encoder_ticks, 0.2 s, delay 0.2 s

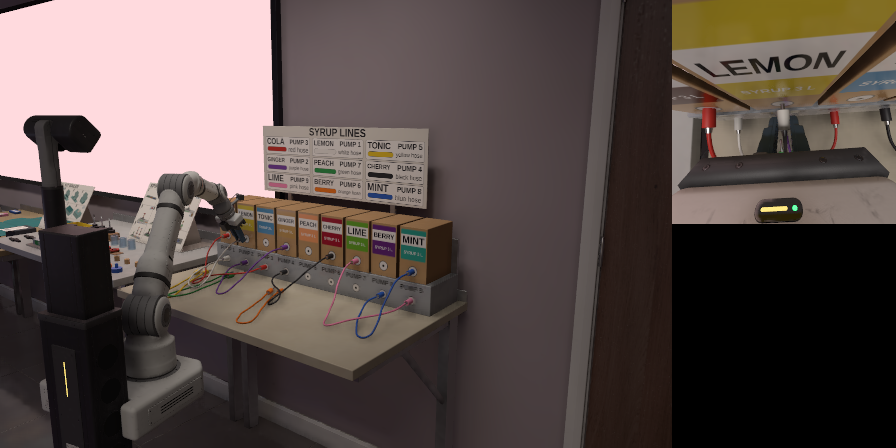R joints -19 34 73 -20 48 41, 756 183 143, 51 -9 -86, -19 -98 -1, 17. Torso joints 340. Base. Camera -1031 -1123 639, 88 43 -20, 44 -90 0
1830,2431,2878,1817,2590,2511,17,340,0,0,2048

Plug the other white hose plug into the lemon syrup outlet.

1838,2452,2845,1824,2593,2499,0,340,0,0,2048
